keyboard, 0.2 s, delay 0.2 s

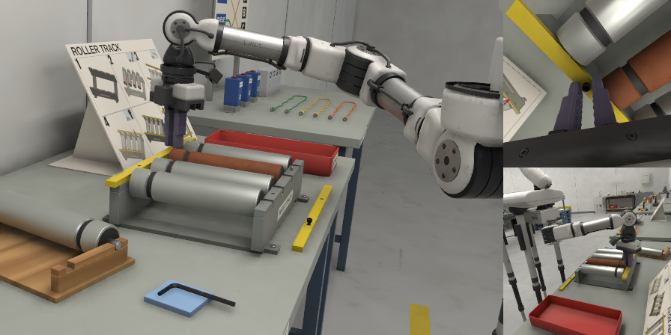R -132 277 1144, -1 100 1, 74 1 -67, 13. Base. Camera 377, 2 27 96, 100 -9 0

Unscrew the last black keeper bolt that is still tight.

> e24
